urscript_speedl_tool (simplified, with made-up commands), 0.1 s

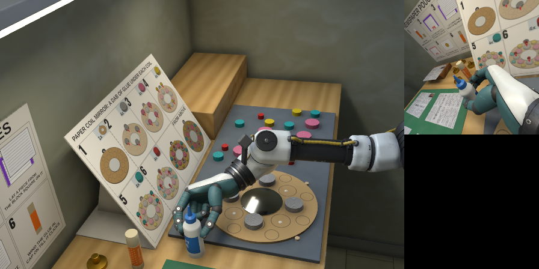R -63 623 642, -29 43 -85, -94 3 33, 29, tips 16 23 124, 24 67 125, 6 68 125, -10 43 56, -22 42 51. Base. Camera 684, -4 53 85, 100 7 0

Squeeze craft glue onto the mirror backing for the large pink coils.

speedl(in_tool([0.000, 0.000, 0.000, 0.00, 0.00, 0.00]), a=5)
rq_move(213)
set_thumb([-0.005, -0.081, 0.015])
set_index([0.005, 0.040, 0.006])
set_middle([0.000, 0.040, 0.010])
set_ring([0.000, 0.000, 0.000])
set_little([0.000, 0.000, 0.000])
set_base([0.000, 0.000, 0.00])
